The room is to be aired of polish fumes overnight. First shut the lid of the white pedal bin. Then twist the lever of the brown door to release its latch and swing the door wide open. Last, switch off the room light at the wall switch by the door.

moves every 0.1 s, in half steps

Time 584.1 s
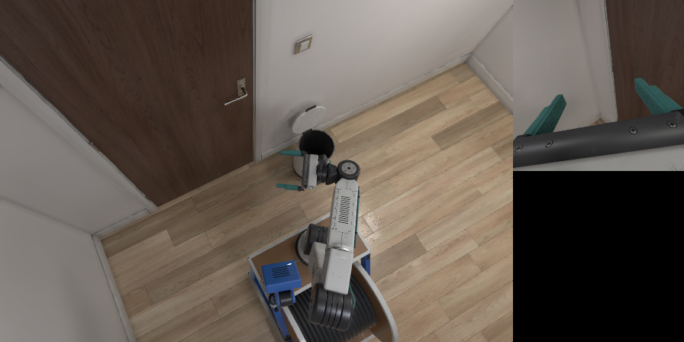C570 R524777356401507512511494599110

R500500500500500500460
R505506519501502497460
R513518551503504492460
R522530577504506488500
R525538591504506483460
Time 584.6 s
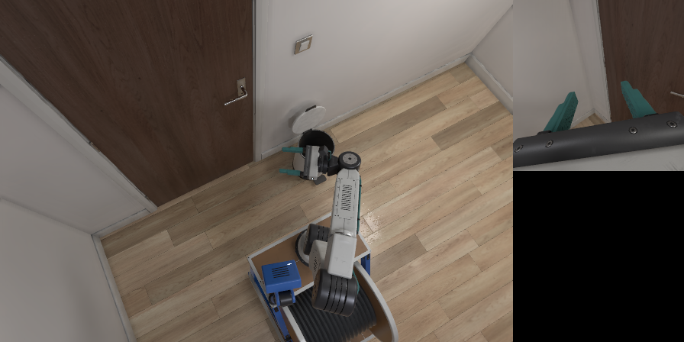C570 R527782368402513515514491599059

R526546595504506483474
R528552594506506483500
R529556592506504483500
R530558589506502483500
R531562585508502482500
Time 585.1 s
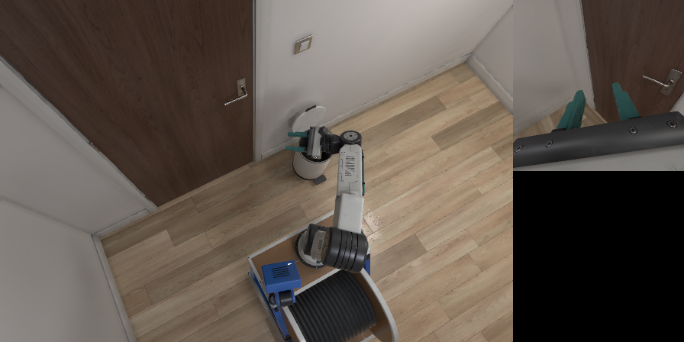C570 R535797394406528519515483597044

R530566583508502482500
R529568581509500484500
R530572578509500484500
R532574576508500482500
R530576572508500482500
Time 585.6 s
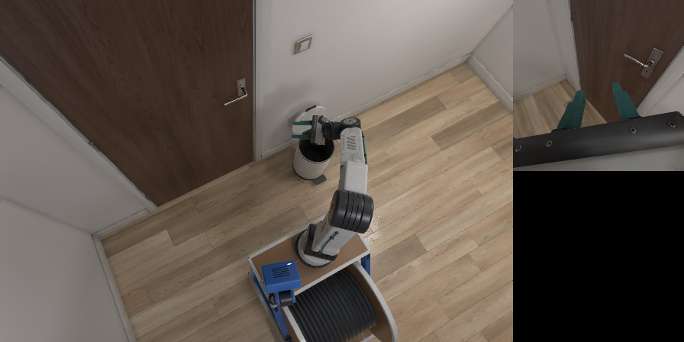C570 R544817416412541521510473596044

R529578570509498484500
R531580568509498484500
R532582565509498484500
R531584563511496483500
R531584563511496483500
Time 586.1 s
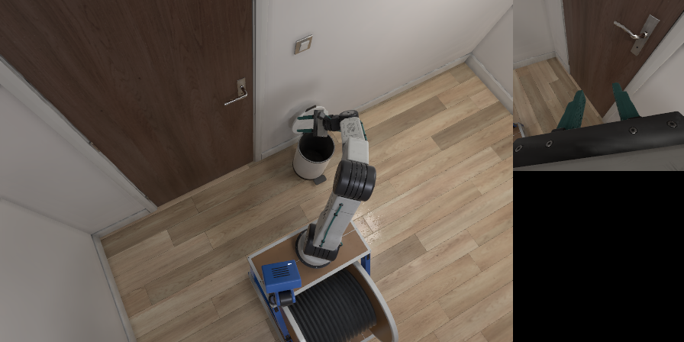C570 R552840434418552522502464593044

R532584560511496483500
R531586559511496483500
R531588557511496483500
R533588556511498483500
R533588556512498482500
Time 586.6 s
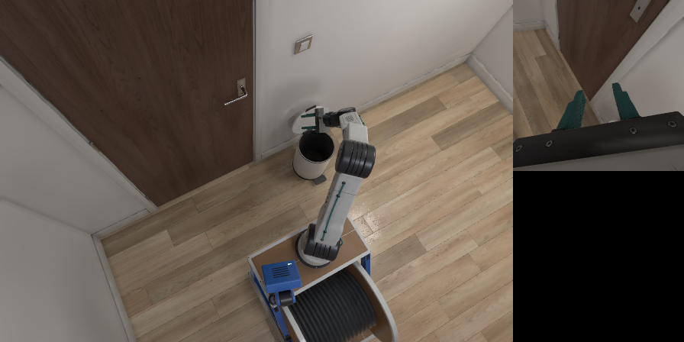C570 R561864450426562525492455589044

R533588556512496482500
R534588555512498482500
R537588556514498482500
R538586558514500482500
R539584562516502481500
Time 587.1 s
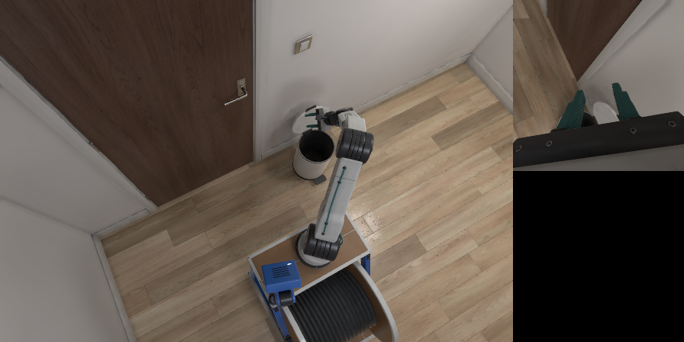C570 R571889466436570531481446582044

R542578563518502480500
R547574565518504480500
R551570570518508480500
R554566573519510478500
R557564574519510478500
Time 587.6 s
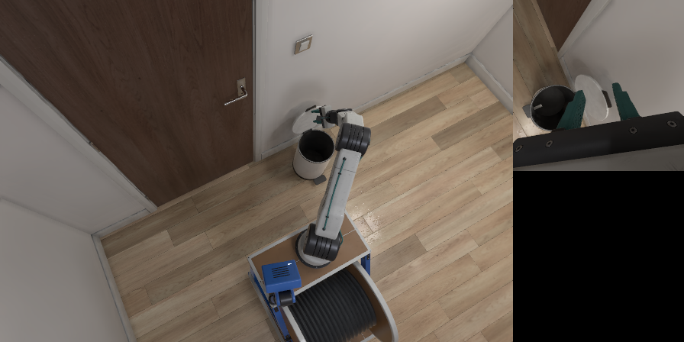C570 R584909485452575546473438573044

R560564571517510476500
R561566569514512475500
R546566564513510478500
R526570563509506484500
R508564555505504490500
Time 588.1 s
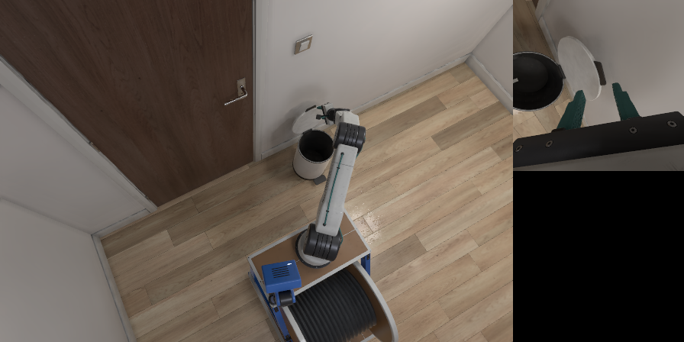C570 R596928503470577557466436569044

R495554543
R491532527
R494512511502502499500
hold
hold
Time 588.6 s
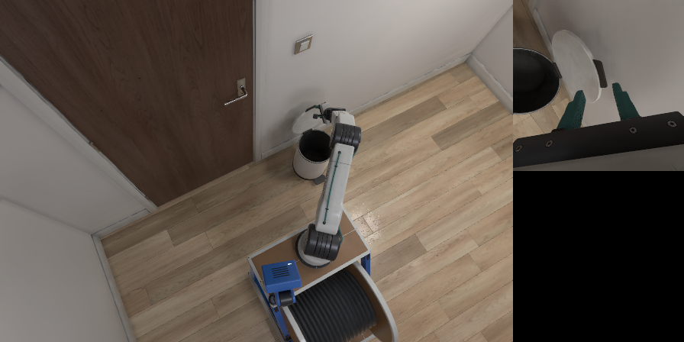C570 R594934508472577558466436569044

R501502502
R494518517
R486538536
R482554548500498500500
R481562555
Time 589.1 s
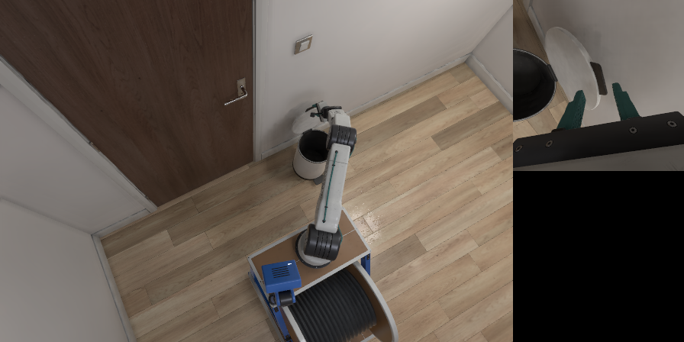C570 R591944516471577557466436569044

R477562552
R478554543
R483542534
R489532521
R502518495
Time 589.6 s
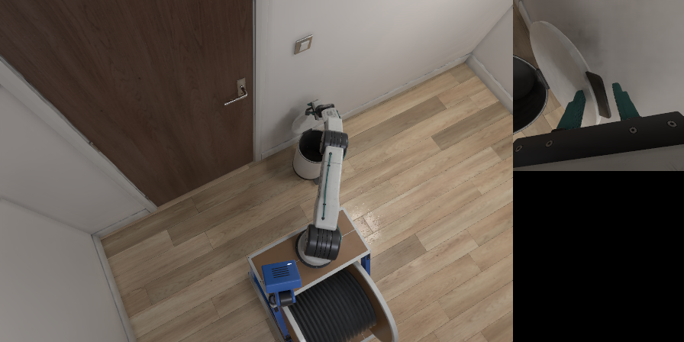C570 R587956525471577557466436569044

R516508468
R527504447
R534506433
R541514422
R542524415
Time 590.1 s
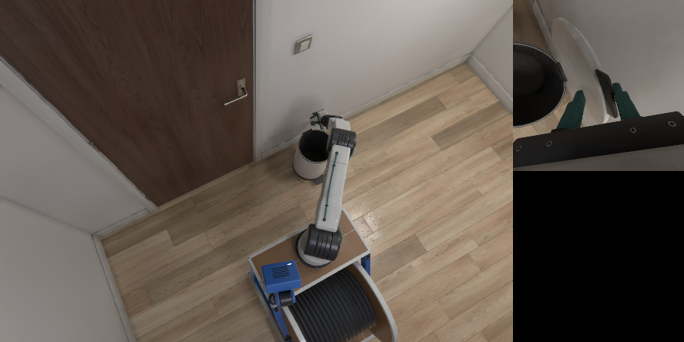C570 R596958508471576558466435568044

R542532415
R540542416
R540544420501498502500
R541546422505498502500
R538552425510500505500
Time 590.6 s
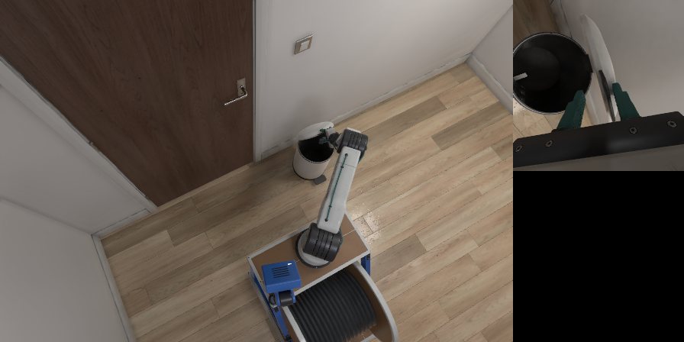C570 R607969486470574560466432566044

R534554429514500508500
R531562436516500509500
R528568446516500509500
R524576452516500507500
R522576457514500508500
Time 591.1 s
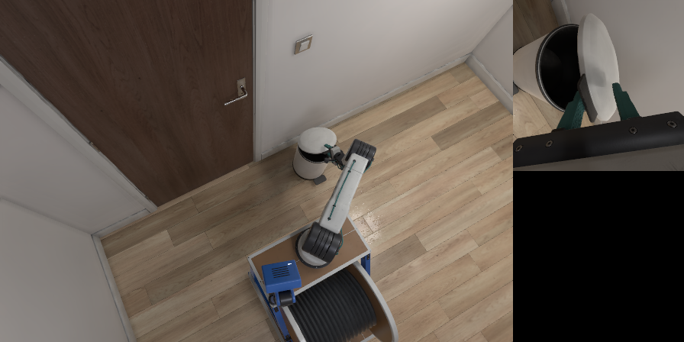C570 R615988470464562570472421555044

R519574460511500506500
R517568467510500505500
R512562476
R509556484503500501500
R505546490
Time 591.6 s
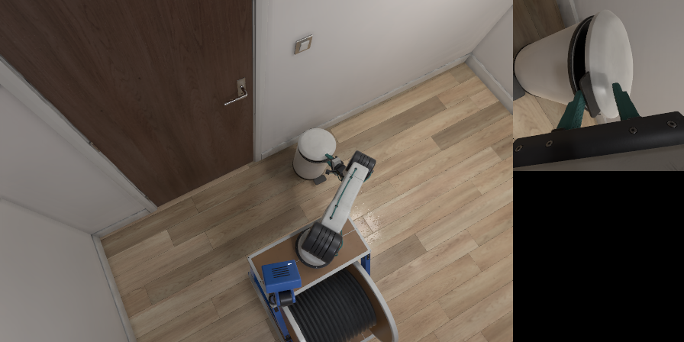C570 R618999463462556574474417550044

R503538492
R503526497
R501518497
R501512497
R499510498
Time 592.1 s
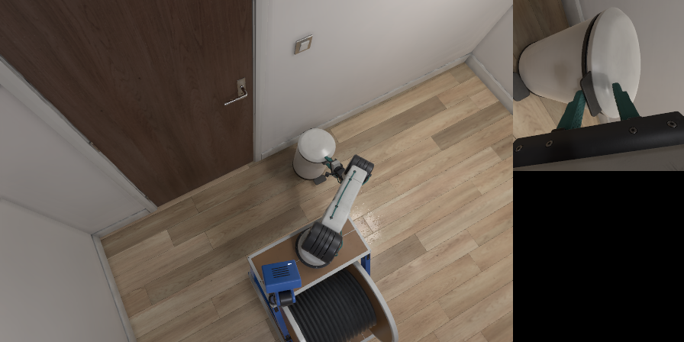C570 R619999462462556574475417550044

R500506500
R501506502
R501506502
R500506500
hold
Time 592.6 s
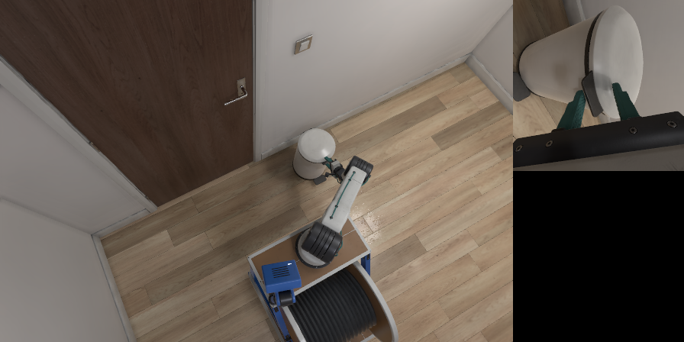C570 R619999462462556574474417550044

hold
hold
R510490481
R522476463501496497500
R526452456501488491500
R524430452502482489500
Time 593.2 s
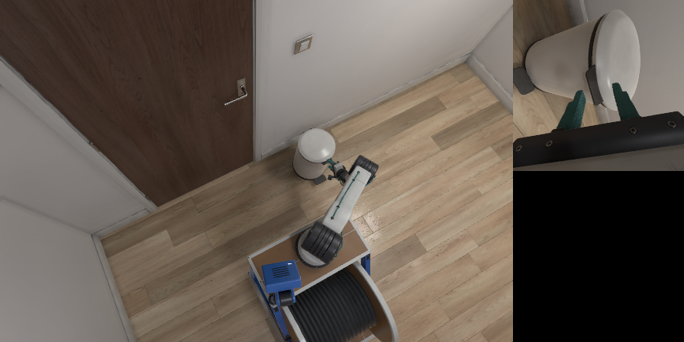C570 R623999456461557573470418548044

R516412453502480489500
R509402456501478487500
R501398459503476486500
R495398459503474486500
R491398461503474486500
